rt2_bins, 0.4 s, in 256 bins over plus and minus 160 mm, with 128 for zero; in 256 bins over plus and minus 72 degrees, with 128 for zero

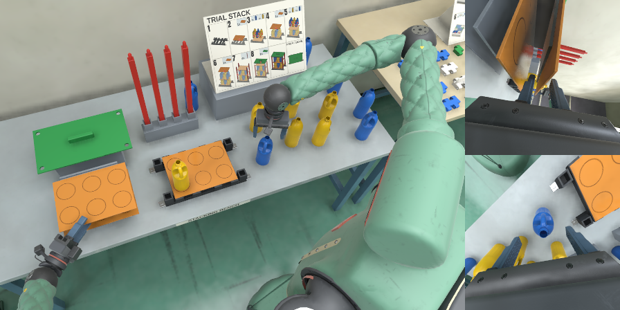R 562 -264 906, 0 0 -100, 75 67 0, 90. L 764 408 862, 34 -94 0, 0 0 100, 30. Base. Camera 148 414 1997, 34 -40 -85, -71 -70 4

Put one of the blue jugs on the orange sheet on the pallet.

0 129 129 112 128 128 128 153 128 128 128 128 128 128 185 128 128 128
